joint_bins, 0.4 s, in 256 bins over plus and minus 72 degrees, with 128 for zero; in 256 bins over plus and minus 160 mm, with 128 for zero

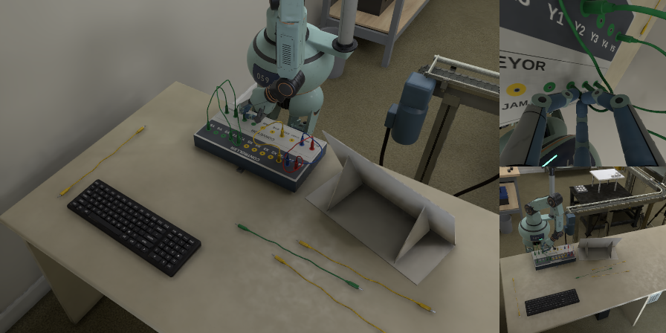R joints -33 46 133 117 -43 16, 268 17 96, 2 -67 -74, -16 -74 66, 4, tips 0 -15 146, 6 3 141, -8 3 141. Torso joints 312. Base. Camera 1336 759 1147, -58 -39 -71, -56 83 0

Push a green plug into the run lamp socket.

128 130 127 127 128 129 14 128 128 128 128 128 128 128 128 128 128 128 128 128
